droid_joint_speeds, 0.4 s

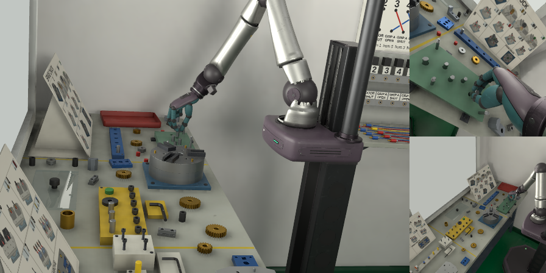R joints 47 29 2 122 88 24 -127, 411 -226 62, -1 -1 -100, 100 0 -1, 4, tips 16 37 124, 23 55 125, 6 57 125, -10 42 56, -22 42 51. Torso joints 705. Base. Camera 830 1627 631, -26 -92 -30, -97 23 11

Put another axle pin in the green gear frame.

[0.01, 0.07, 0.02, 0.00, 0.15, -0.01, -0.17, 1.00, 0.000, 0.000, 0.000, 0.000, 0.000, 0.000, 0.000, 0.000, 0.000, 0.000, 0.000, 0.000, 0.000, 0.000, 0.000, 0.000, 0.000, 0.000, 0.000]
